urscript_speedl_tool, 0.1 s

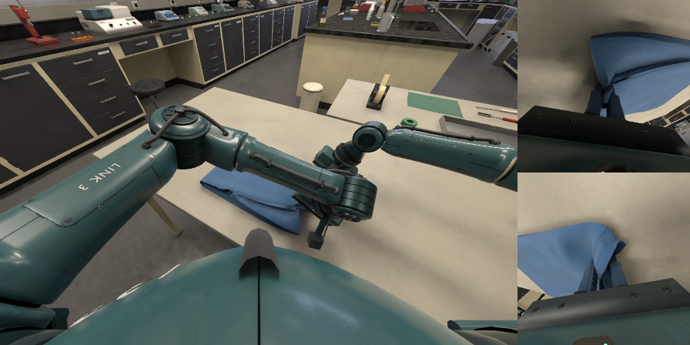R 174 431 342, -40 92 6, 78 37 -50, 21. L 121 425 258, -17 87 46, -78 -41 48, 11. Base. Head 0 48. Camera 451, 0 74 67, 100 0 0

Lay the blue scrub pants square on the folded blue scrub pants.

speedl(in_tool([-0.002, -0.011, 0.006, 0.14, 0.01, -0.03]), a=5) # right
rq_move(222) # right
speedl(in_tool([0.000, 0.000, 0.000, 0.00, 0.00, 0.00]), a=5) # left
rq_move(242) # left
set_base([0.000, 0.000, 0.00])
set_head([0.00, 0.00])
